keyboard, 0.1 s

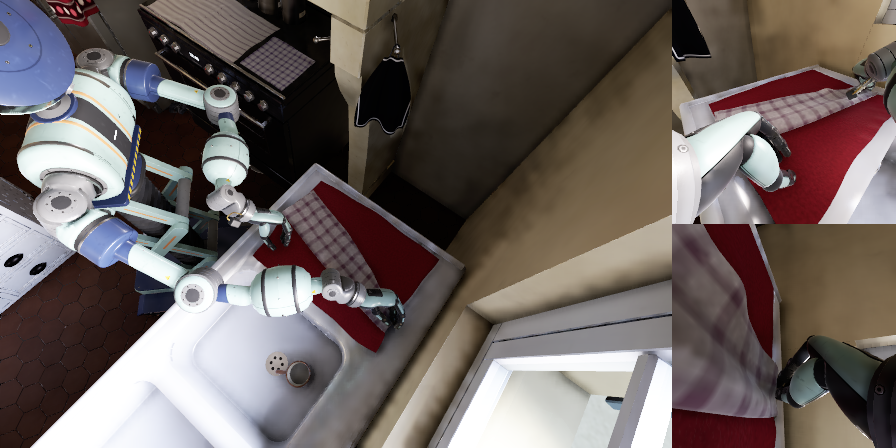R 186 903 123, 38 71 -59, 92 -20 35, 0, tips 14 39 124, 21 52 126, 4 55 126, -13 55 122. L -135 899 341, 17 84 -52, -87 -11 -47, 21, tips 15 -29 125, 21 -64 126, 4 -64 125, -12 -65 121. Camera 1842, 4 91 41, 100 -4 0

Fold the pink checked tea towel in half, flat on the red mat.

R> d1 r7 z24 index -1 1 0 middle 0 2 -2 ring 1 -2 -1
